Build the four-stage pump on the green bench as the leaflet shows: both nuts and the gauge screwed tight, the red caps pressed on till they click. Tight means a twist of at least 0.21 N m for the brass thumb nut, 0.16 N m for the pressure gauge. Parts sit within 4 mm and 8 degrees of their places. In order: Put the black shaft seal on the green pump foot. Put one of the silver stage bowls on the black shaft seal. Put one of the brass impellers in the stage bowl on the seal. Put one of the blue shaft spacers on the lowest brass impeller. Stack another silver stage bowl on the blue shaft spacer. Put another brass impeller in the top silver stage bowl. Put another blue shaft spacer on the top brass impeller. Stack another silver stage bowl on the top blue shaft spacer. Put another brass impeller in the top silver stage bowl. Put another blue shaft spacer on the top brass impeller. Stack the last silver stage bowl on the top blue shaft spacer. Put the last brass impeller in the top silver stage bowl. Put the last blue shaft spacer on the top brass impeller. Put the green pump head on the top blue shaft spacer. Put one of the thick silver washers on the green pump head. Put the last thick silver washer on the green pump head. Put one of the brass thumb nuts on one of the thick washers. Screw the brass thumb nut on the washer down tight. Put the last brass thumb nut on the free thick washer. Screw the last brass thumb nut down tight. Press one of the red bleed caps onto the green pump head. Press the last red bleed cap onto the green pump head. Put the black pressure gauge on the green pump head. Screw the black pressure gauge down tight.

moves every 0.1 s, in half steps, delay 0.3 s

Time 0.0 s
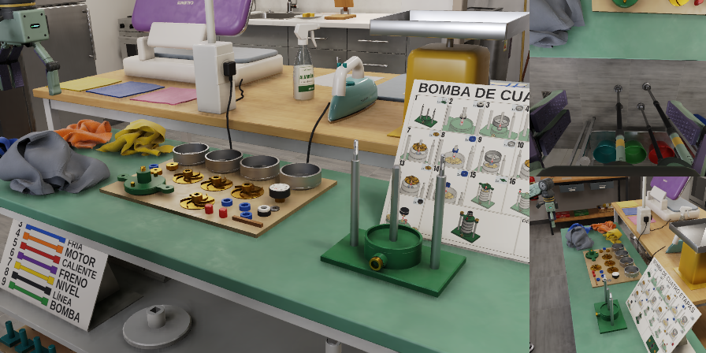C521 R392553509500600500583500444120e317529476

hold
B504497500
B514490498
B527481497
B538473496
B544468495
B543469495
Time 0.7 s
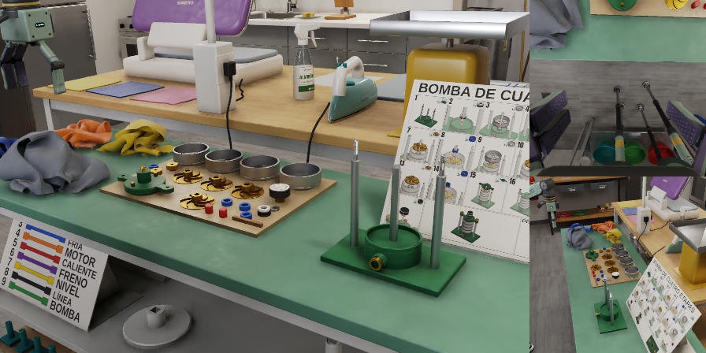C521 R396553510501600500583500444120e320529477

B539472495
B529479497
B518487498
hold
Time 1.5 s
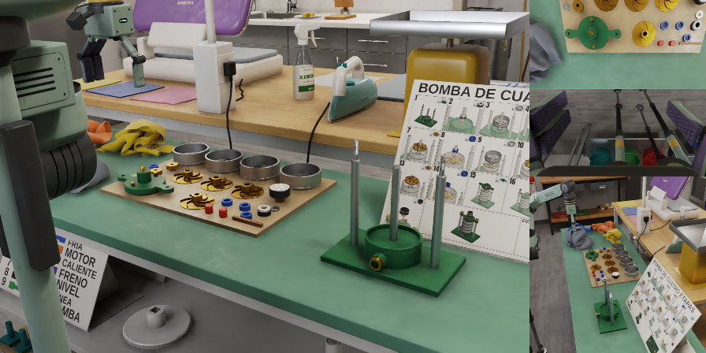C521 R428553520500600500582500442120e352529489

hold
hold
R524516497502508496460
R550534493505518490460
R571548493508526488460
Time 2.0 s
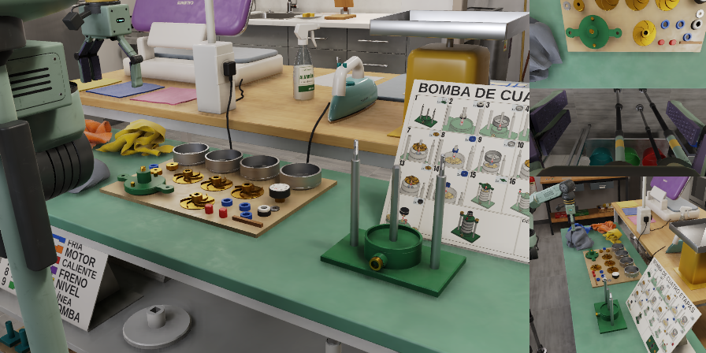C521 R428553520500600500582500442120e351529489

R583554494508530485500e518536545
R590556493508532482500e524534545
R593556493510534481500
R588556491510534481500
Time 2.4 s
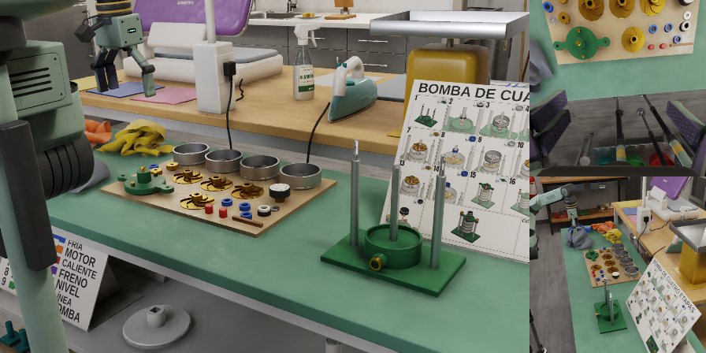C521 R437559519505600503575498434120e353533494

R587558490510532481460
R590556490510532481460
R593556490510532484460
R594558489510534484460
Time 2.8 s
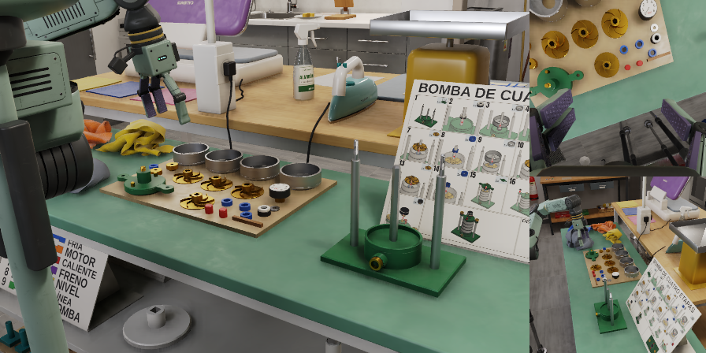C521 R454570518517598506558495419111e360542505

R589556486510532481464e542544535
R587558484510532481500
R583560485508532482500
R574560488508528485500
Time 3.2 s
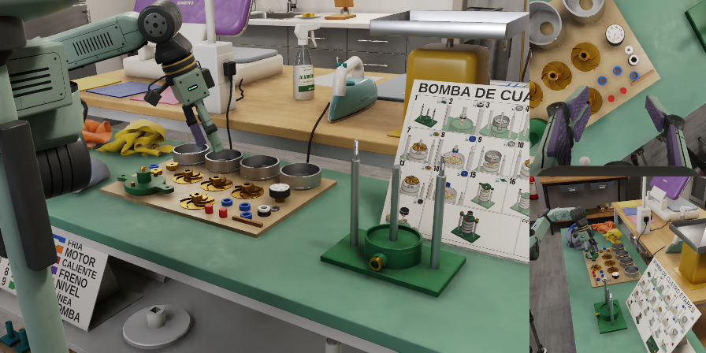C521 R475584516531595506533495406071e370551515

R557558492508520488500
R531554496503512492500
R513548499502504496500
R503528503
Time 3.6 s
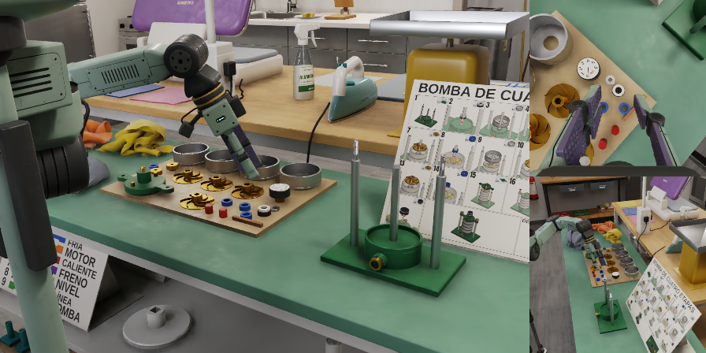C521 R493597513544590503511498401044e379561522

hold
R500500500
R500500500
R500504500
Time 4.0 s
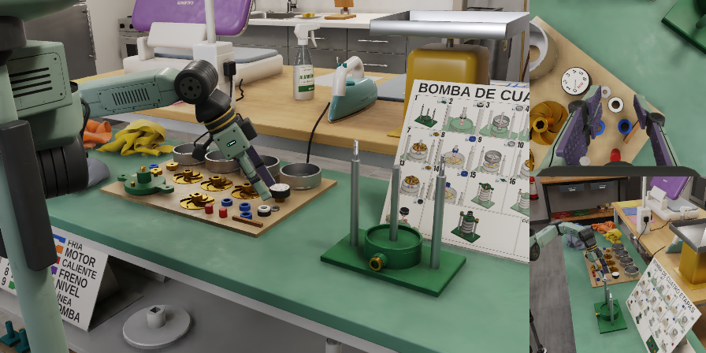C521 R498606512547588502505500400044e381567523

R503516503
R505530506
R504538505
R500536503
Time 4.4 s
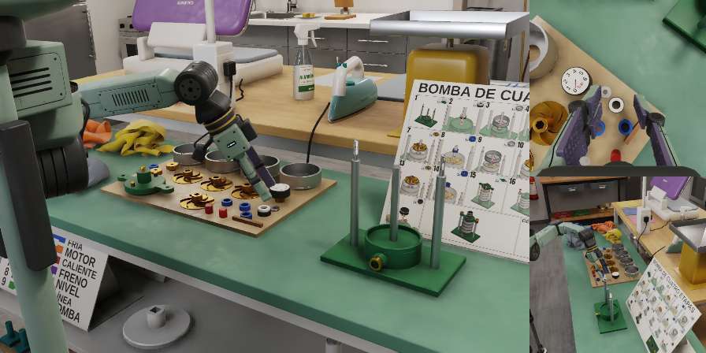C521 R498607512547588503506500400044e381568523

R498526501
R498518501
R499510498
hold
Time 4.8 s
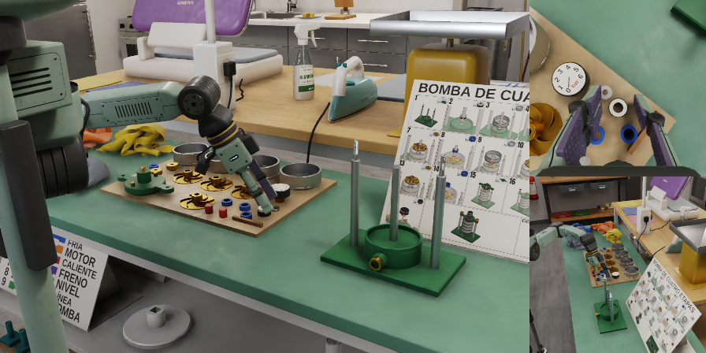C521 R498614513547588503506500400044e381571523

hold
R497504500
hold
hold
R497506500498500501470
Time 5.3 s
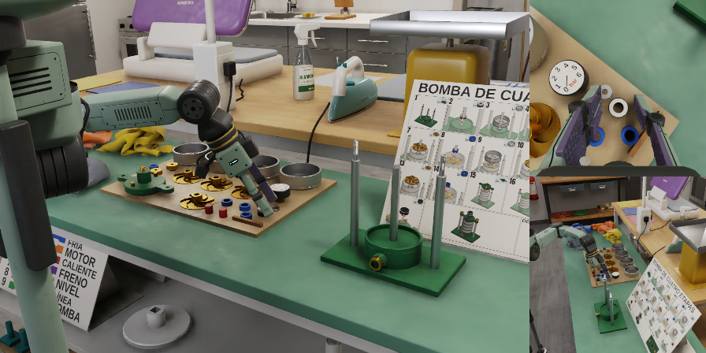C521 R498615513547588503506501400044e380572523

hold
hold
hold
hold
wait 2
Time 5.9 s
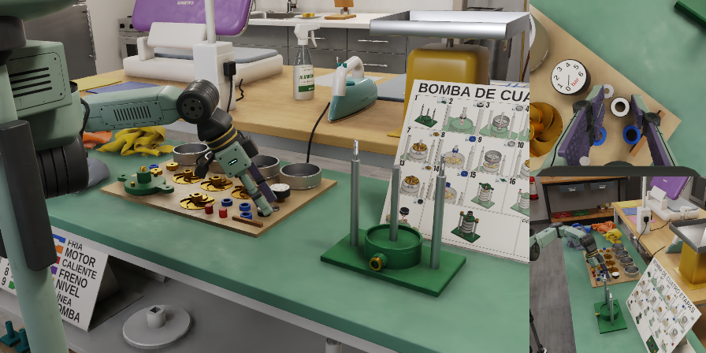C521 R498615514547588504506501400033e380572523

hold
hold
hold
R499482496
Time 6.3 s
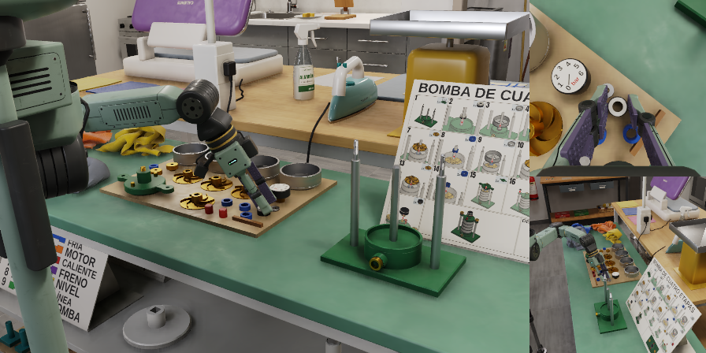C521 R498615514547588504506501400027e380572522

R499460496
R500448500
R501454502
R501472502
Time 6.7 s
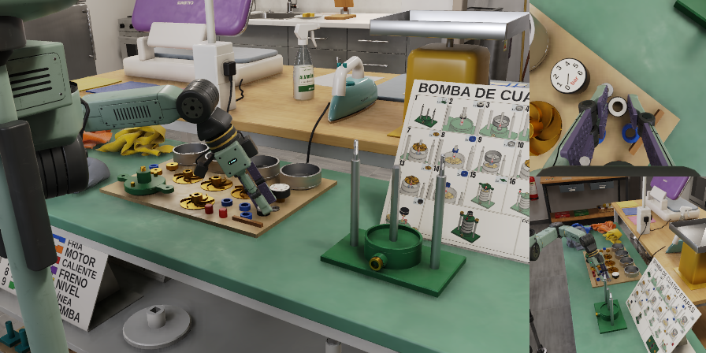C521 R498615513547588503506501400027e380571523

hold
hold
hold
R502474496
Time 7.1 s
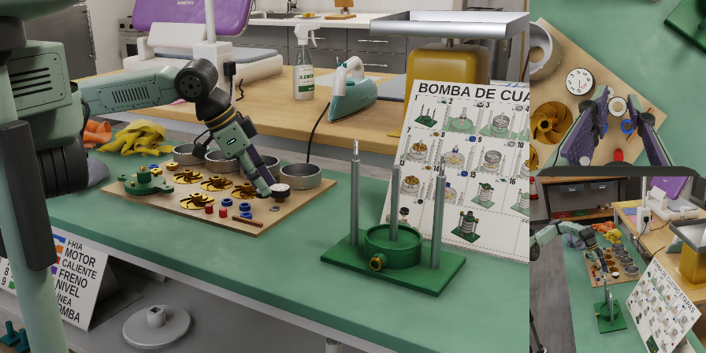C521 R498605513547588503506500400027e381566523

R509446489500496500500
R526428475498486501500
R541422459500476503500
R551422452500470503500
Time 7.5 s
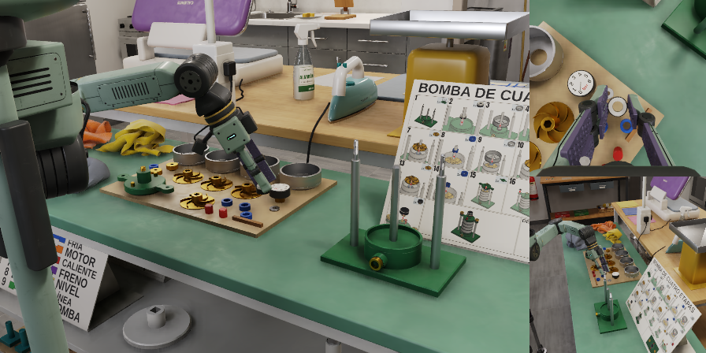C521 R498601513547588503506500400027e381565523

R554426450500470503500
R557426450498470501500
R560426447498470501500
R563428445498470501500e614436487
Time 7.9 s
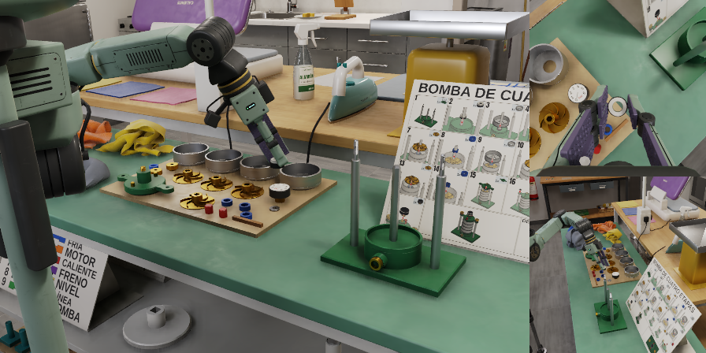C521 R507585504544589511524500403027e394549527

R568432441498470501500e634468489
R571446438500468500500e637476480
R575458434502466499500e640476468
R575474431503468497500e632478456
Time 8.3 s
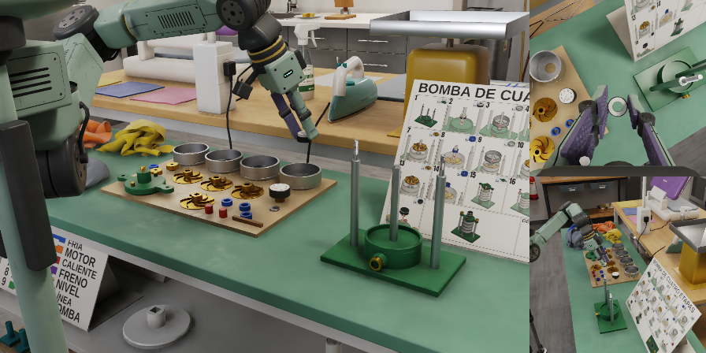C521 R520569493539590519545500411027e416532525

R574488427503470497500e618472444
R577496427503470495500e612472433
R575502428503472495500e612498436
R562520443502476496500e594516447
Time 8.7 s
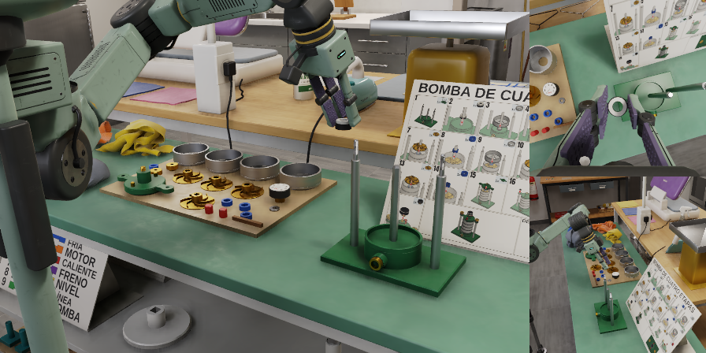C521 R536561478533590529565500424027e446527519

R542536460502484499500e563516463
R520542483500492497500e529516488
R506542495
R501530502
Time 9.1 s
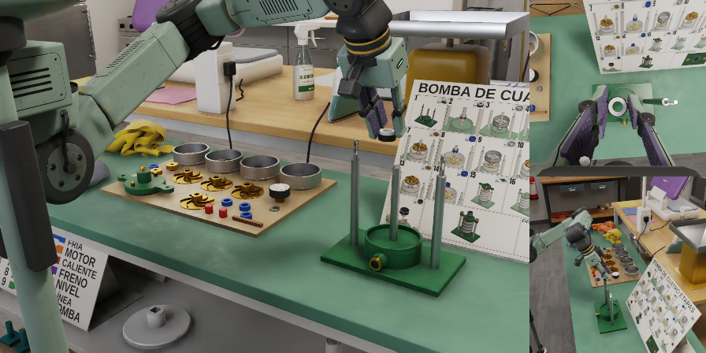C521 R551564465528589537579501439027e469525506

hold
hold
hold
R503506500
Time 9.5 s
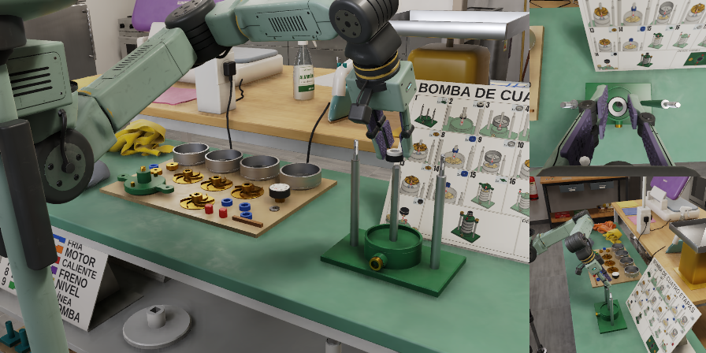C521 R552570463528588538580500440027e473528505

R507514502
R507518502
R503516500
R500516500
R498514501
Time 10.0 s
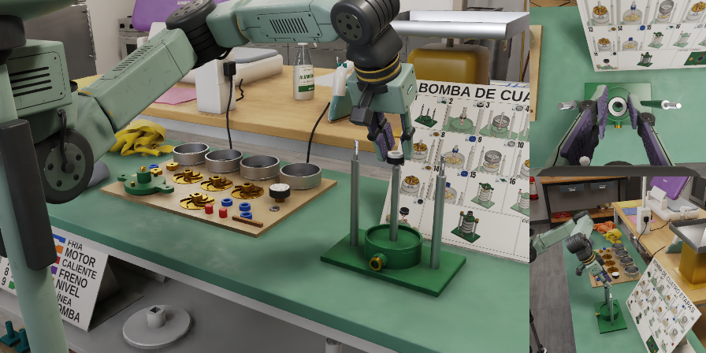C521 R553572463528588537580500440027e473529505

R498510501
hold
hold
hold
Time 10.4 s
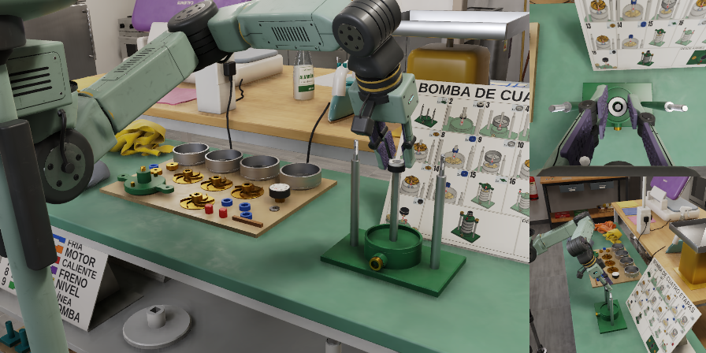C521 R553575464529588537580499440027e473530505

R501518502
R501536502
R501546502
R500546503
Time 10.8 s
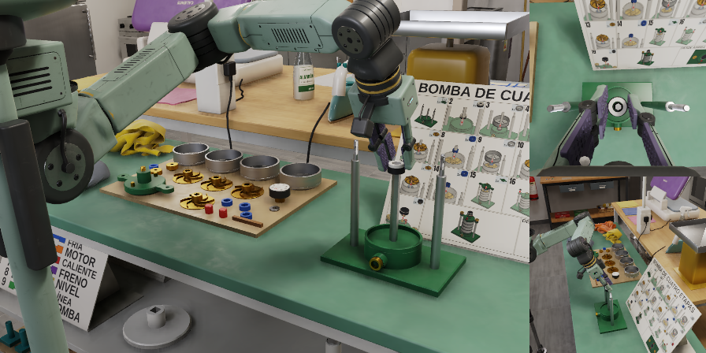C521 R553576463529588537580499440027e473530506

R500546500
R499550498
R500548500500500500500
R500548500
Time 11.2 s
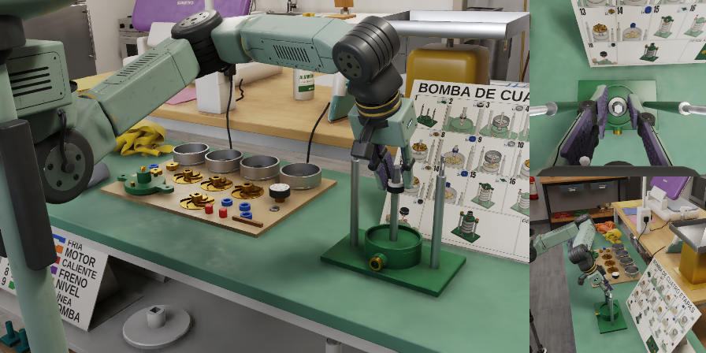C521 R553585463528588537580499440027e474534507

R503548500
R503546500
R504544502
R504540502e507526502
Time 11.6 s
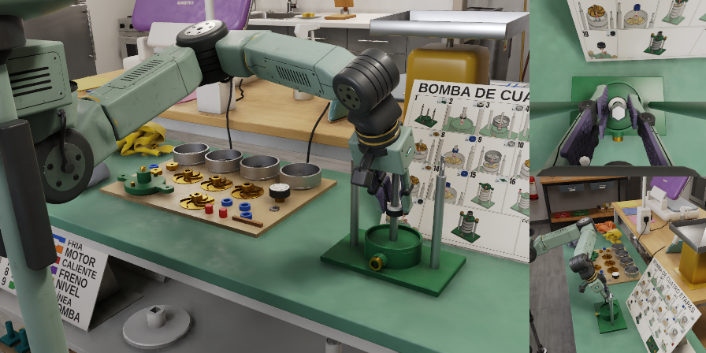C521 R553596463528588538580500440027e476538507

R504532502
R503524500
R503514500
hold
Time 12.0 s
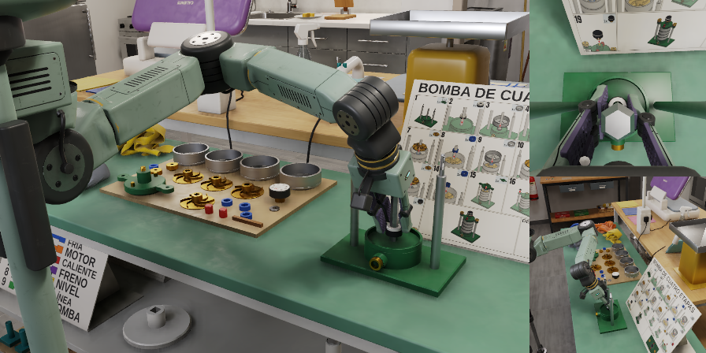C521 R553604463528588538580500440027e477543508

hold
R503504500500500500514
R503504500500500500513
R501504502
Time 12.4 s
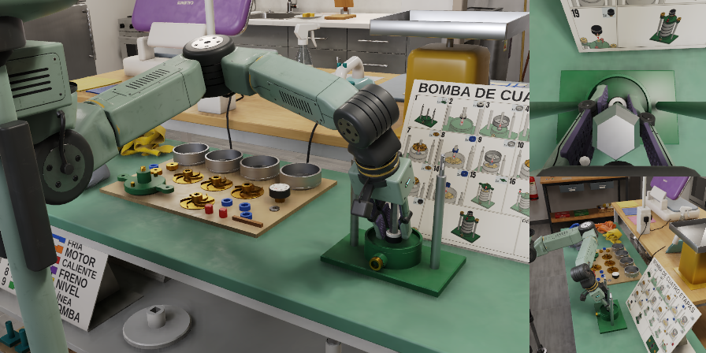C521 R554607463528588538580500440027e477544508

hold
hold
hold
hold
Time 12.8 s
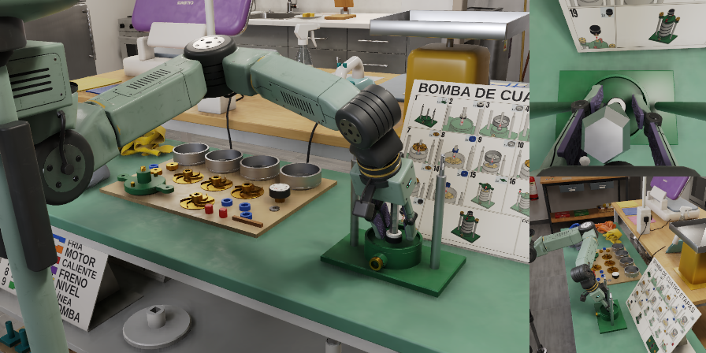C521 R554607463528588538580500440039e478544508

hold
R498474501
R496444501
R492410499
R490394498
R494386500
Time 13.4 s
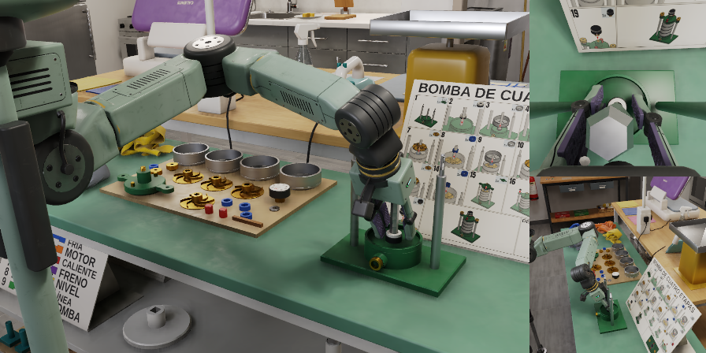C521 R554605463528588538580501440039e477544508

R498382501e487452488
R501388504e491460487
R501402510500498500482
R487434533493488498500
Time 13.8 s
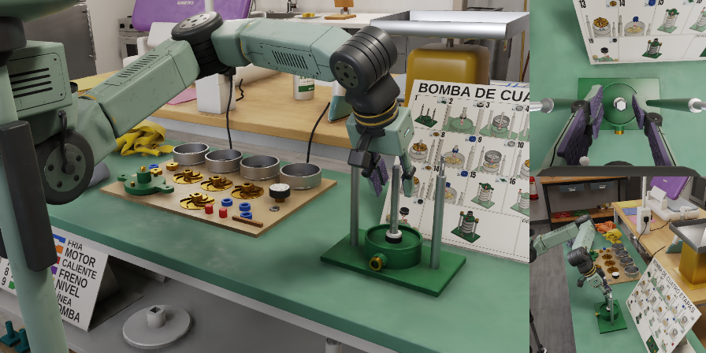C521 R552584463528588538580500440040e474533507

R469468559487476498500
R459492581483468496500
R459502587482466497500
R460506588482466497500
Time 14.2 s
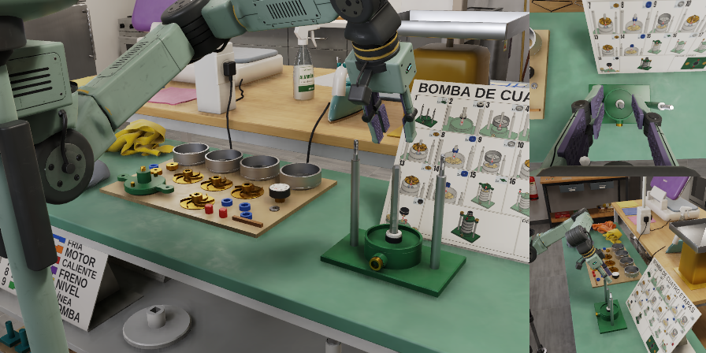C521 R551563466527589536582498443036e470526505

R463508586482466497500
R462514584482468497500
R458522585483466499500
R458530582486464502500e448534532
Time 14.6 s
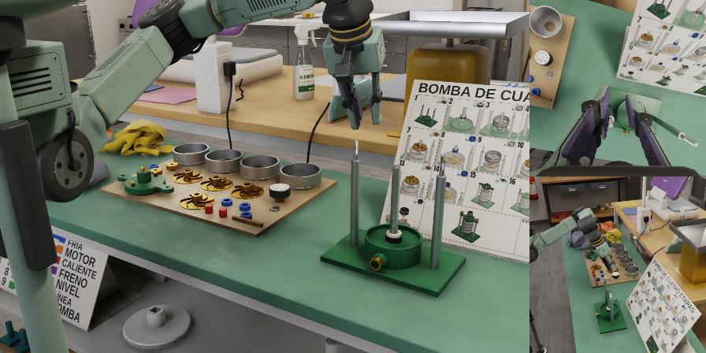C521 R542563484521593530593490465022e457528515

R460536575487464503500
R461546574487466503500
R460552573487466503500e447506515
R461554574487464503500e448502511
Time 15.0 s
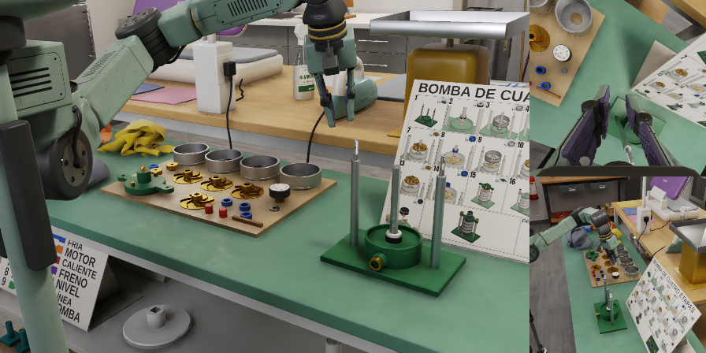C521 R534567502516596523599486491022e445534523

R461550574487464503500e455516513
R461550574487466503500
R458552577487464503500
R458556577487464503500
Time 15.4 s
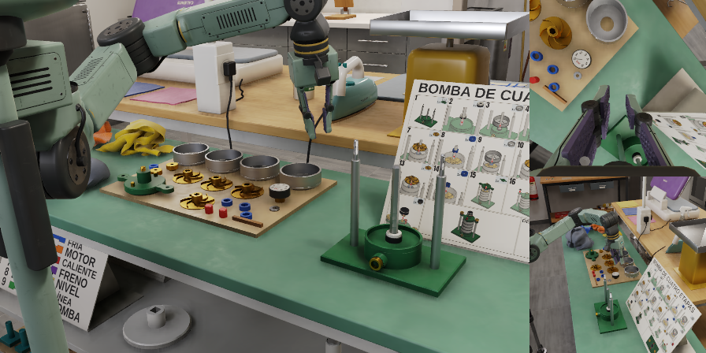C521 R525577518508598516598489518022e434538527

R461556574487464503500
R463556567487466503500
R468552555490470504500
R479552534494480502500
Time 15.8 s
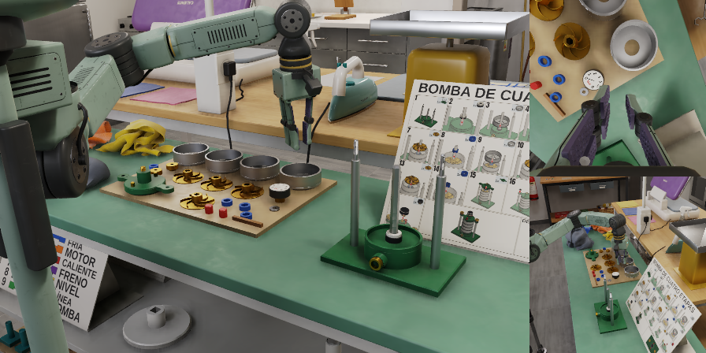C521 R517589534503600507590494544022e426545529

R492546512
R498528501
R499510498
hold
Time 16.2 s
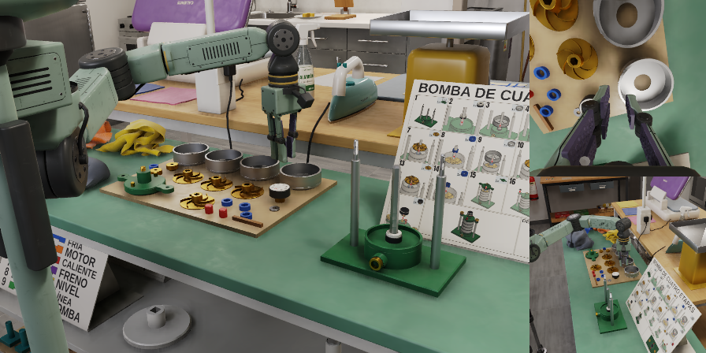C521 R510600545500600500578501562022e422552531

hold
R501520504
R504538507
R504540505
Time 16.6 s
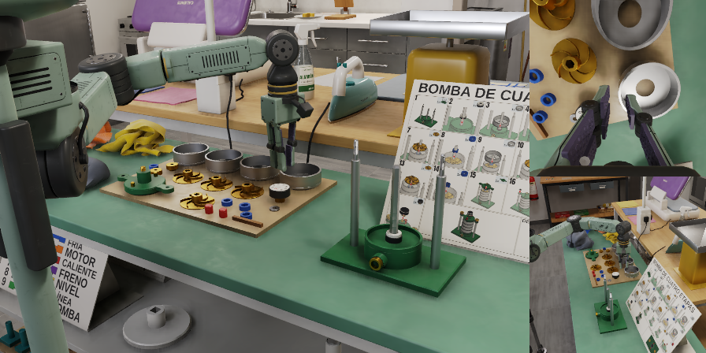C521 R510604545500600500578500562022e421553531

R501528502
R500514500
hold
hold
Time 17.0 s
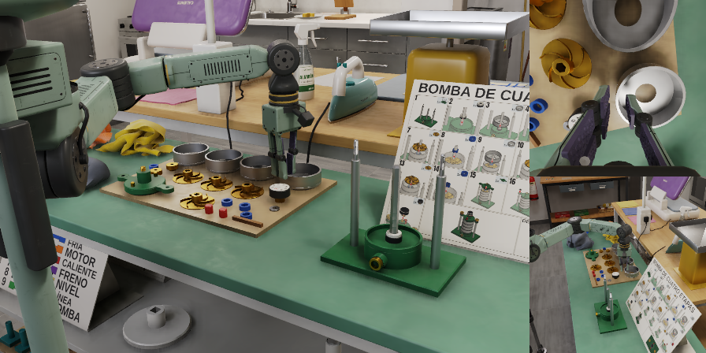C521 R510610546500600500578500562022e421556532

R500498500500500500478
hold
hold
hold
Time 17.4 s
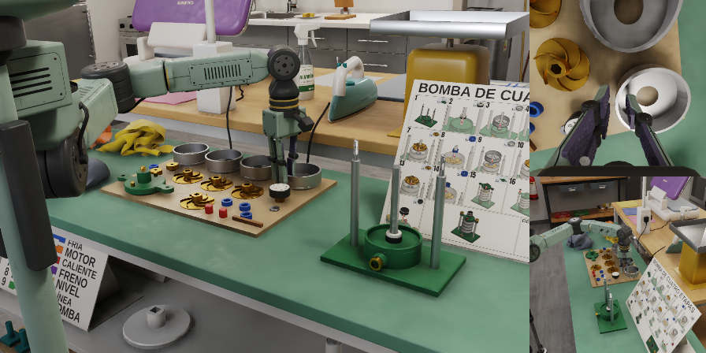C521 R510612546500600500578500562022e421557532

hold
hold
hold
hold
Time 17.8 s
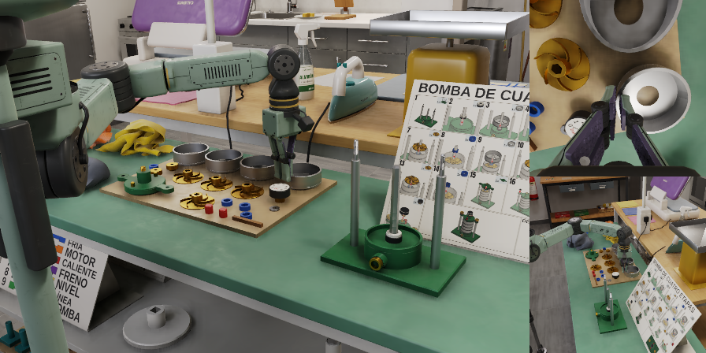C521 R510612546500600500578500562004e421557532

hold
hold
R500476500
R500452500
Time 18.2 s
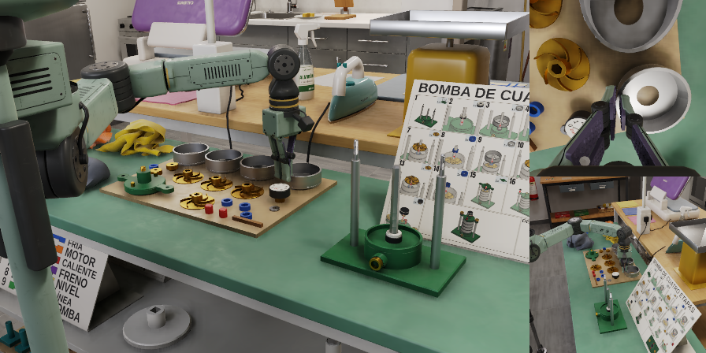C521 R510612546500600500578500562004e421557532

R502446499
R502454499
R501472502
R500490500
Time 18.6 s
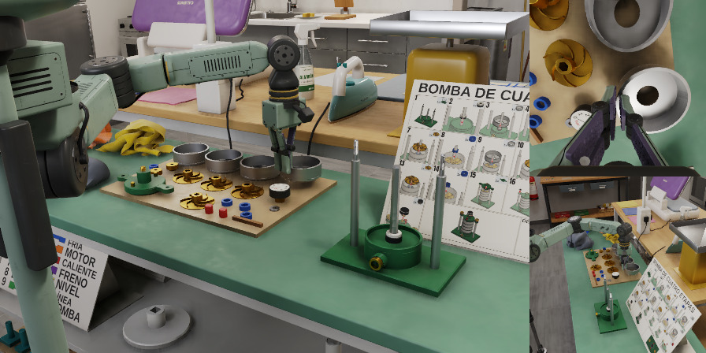C521 R510606546500600500578500562004e422555531

hold
hold
R502470493
R505440485502500499500
R512420463
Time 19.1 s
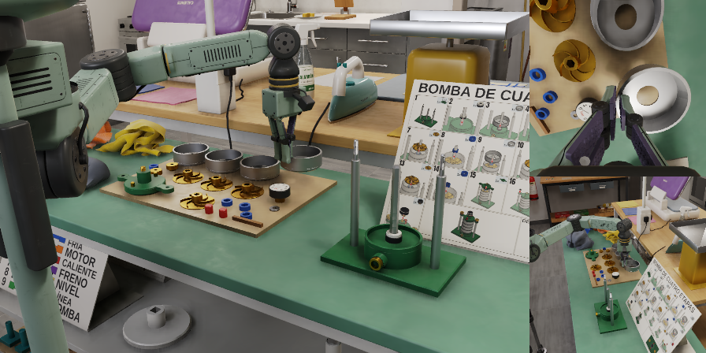C521 R510601546500600500578501562004e422552531

R518418442
R526410429
R526410429
R529412427
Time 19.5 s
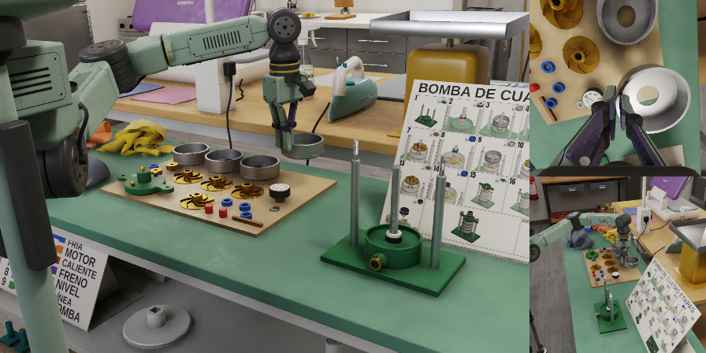C521 R511591542500600500578500562004e424546530

R529420427
R532430416
R534442406
R533456399
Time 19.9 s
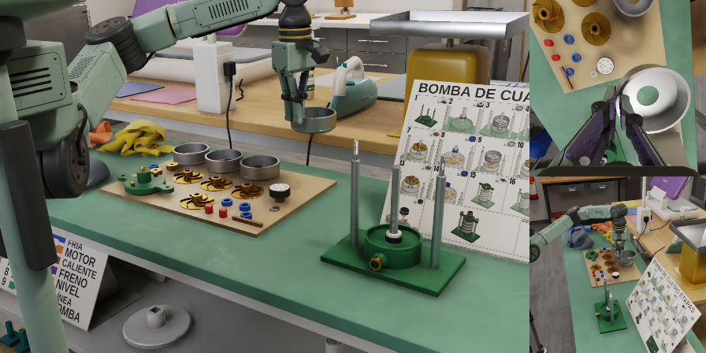C521 R517572527500600501578500562004e430536526

R535470397
R536486396
R539500396
R538506395
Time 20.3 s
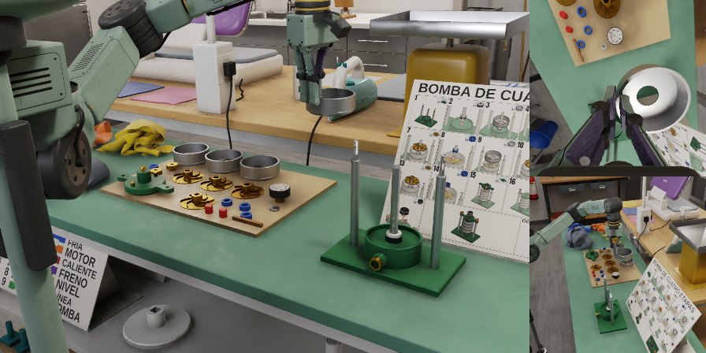C521 R524559508500600501578500562004e440527521

R539504393
R541498395
R542496396
R539506399
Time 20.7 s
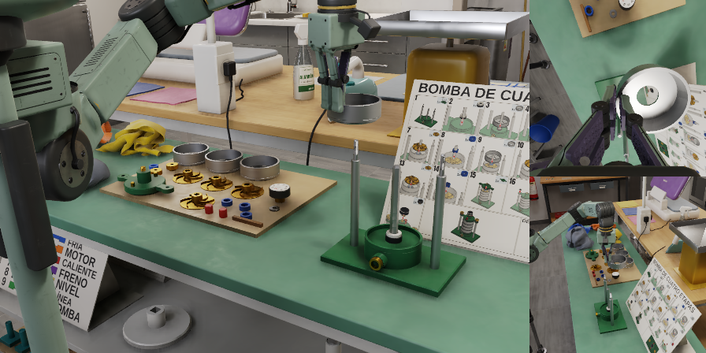C521 R532558485499600501578500562004e452524515

R533520410
R518550444
R506576479
R500590500
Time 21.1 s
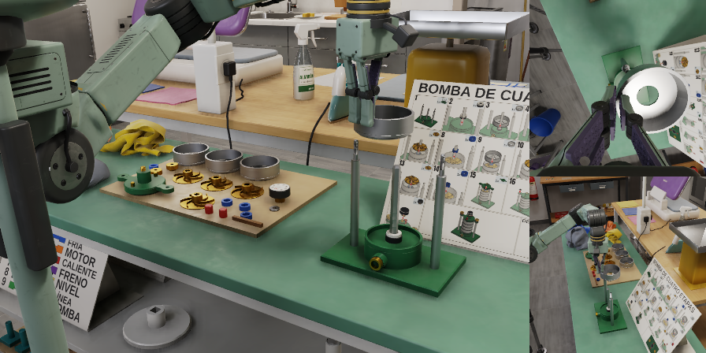C521 R541558463499600501578500562004e466521506

R498592504
R498592504
R498588504
R500574503
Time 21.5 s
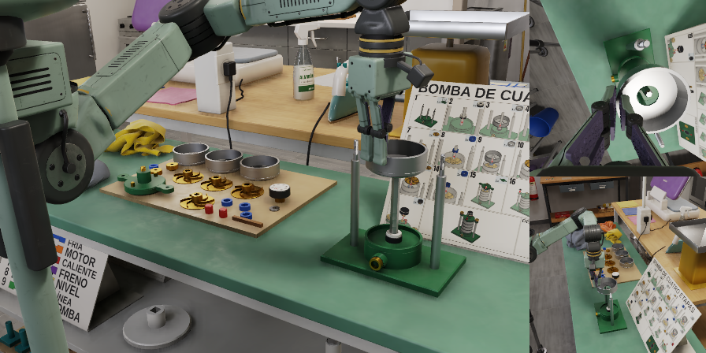C521 R544573456500600500578500562004e470526506

R500560503
R498532501
hold
R500498500
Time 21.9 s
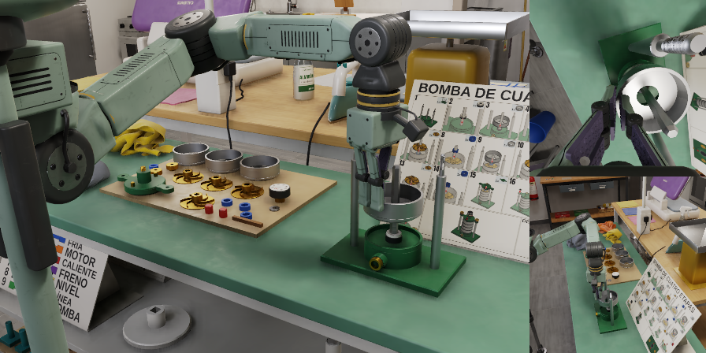C521 R544592456500600500578500562004e471534509

hold
R502502499
R504512499
R507520499
